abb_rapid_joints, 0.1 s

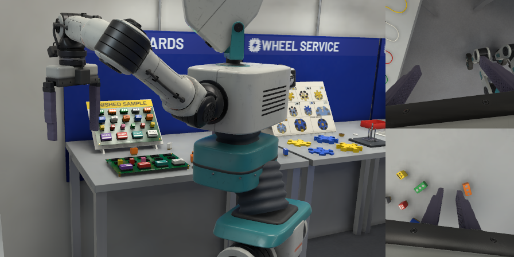R joints 98 81 -103 83 92 -86 -75, 415 -553 71, 0 1 -100, 97 -23 0, 28. L joints 13 118 7 118 124 -94 28, 309 391 270, 0 0 -100, 0 -100 0, 128. Torso joints 302. Base. Camera -524 1145 529, 52 -82 -22, -84 -54 3
T_ROB_R: MoveAbsJ [98.4,81.4,-102.9,83.5,92.2,-85.6,-74.9], vmax, fine, tool0;
T_ROB_R: g_MoveTo 27.8;
T_ROB_L: MoveAbsJ [13.2,117.8,6.6,117.8,123.7,-94.3,27.6], vmax, fine, tool0;
T_ROB_L: g_MoveTo 128.0;
Set_torso [302.3];
Set_base [0.0,0.0,0.0];

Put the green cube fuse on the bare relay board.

T_ROB_R: MoveAbsJ [96.7,81.7,-101.4,71.7,92.4,-86.2,-89.9], vmax, fine, tool0;
T_ROB_L: MoveAbsJ [13.1,117.9,6.7,117.8,123.7,-94.3,27.6], vmax, fine, tool0;
